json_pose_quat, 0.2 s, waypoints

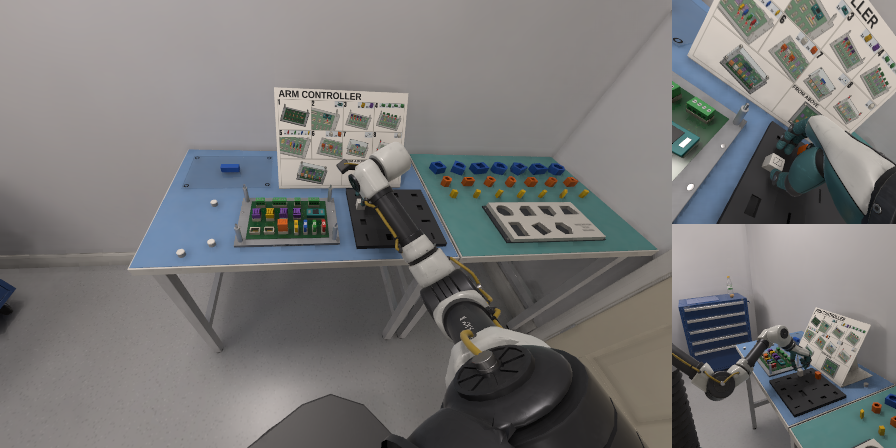R 548 -503 58, 0 0 -100, 87 -50 0, 30, tips 15 24 124, 24 69 125, 6 69 125, -10 40 66, -21 39 59. Base. Head -36 40. Camera 135 -55 574, 51 -45 -73, -58 -81 9
{"arm": {"position": [0.548, -0.503, 0.058], "rotation": [0.001, 0.866, 0.500, 0.000], "gripper": 0.030, "thumb": [0.015, 0.024, 0.124], "index": [0.024, 0.069, 0.125], "middle": [0.006, 0.069, 0.125], "ring": [-0.010, 0.040, 0.066], "little": [-0.021, 0.039, 0.059]}, "base": [0.000, 0.000, 0.000], "head": [-0.627, 0.697]}

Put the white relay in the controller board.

{"arm": {"position": [0.547, -0.503, 0.049], "rotation": [-0.002, 0.866, 0.500, -0.006], "index": [0.024, 0.070, 0.125], "middle": [0.007, 0.070, 0.125], "ring": [-0.010, 0.041, 0.065]}}
